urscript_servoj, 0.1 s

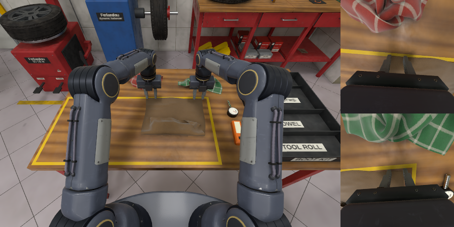R joints -10 56 -4 59 -18 69 15, 620 -145 21, 0 0 -100, 0 -100 0, 33. L joints -16 59 -8 55 -14 70 17, 625 99 20, 0 0 -100, 1 -100 0, 33. Torso joints 429. Base. Head 0 52. Camera 49 0 615, 61 0 -79, 0 -100 0
servoj([-0.1760, 0.9703, -0.0618, 1.0295, -0.3165, 1.2071, 0.2594]) # right
rq_move(179) # right
servoj([-0.2794, 1.0382, -0.1373, 0.9560, -0.2371, 1.2295, 0.2997]) # left
rq_move(178) # left
set_torso([0.429])
set_base([0.000, 0.000, 0.0000])
set_head([0.0015, 0.9091])

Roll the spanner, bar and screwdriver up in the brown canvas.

servoj([-0.1725, 0.9785, -0.0631, 1.0357, -0.3174, 1.1923, 0.2605]) # right
servoj([-0.2747, 1.0456, -0.1379, 0.9624, -0.2376, 1.2154, 0.2991]) # left
set_base([0.000, 0.000, -0.0006])
